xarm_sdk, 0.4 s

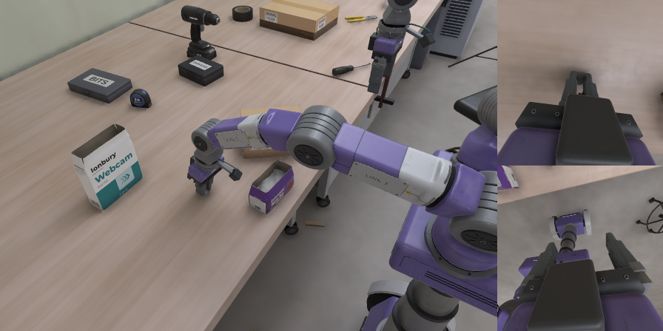R 337 -179 286, 0 0 -100, 0 -100 0, 94. L 677 194 17, 24 -2 -97, -8 -100 0, 16. Camera 152 739 788, 41 -61 -68, -84 -54 -2
right.set_servo_cartesian([337.3, -179.5, 285.8, 180.0, 0.0, 0.0])
right.set_gripper_position(850)
left.set_servo_cartesian([676.7, 193.9, 17.4, 179.7, -13.9, -4.5])
left.set_gripper_position(144)

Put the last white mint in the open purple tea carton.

right.set_servo_cartesian([337.2, -179.5, 285.9, 180.0, 0.0, 0.0])
left.set_servo_cartesian([663.3, 187.1, 46.1, 178.4, -12.1, -4.2])
left.set_gripper_position(0)
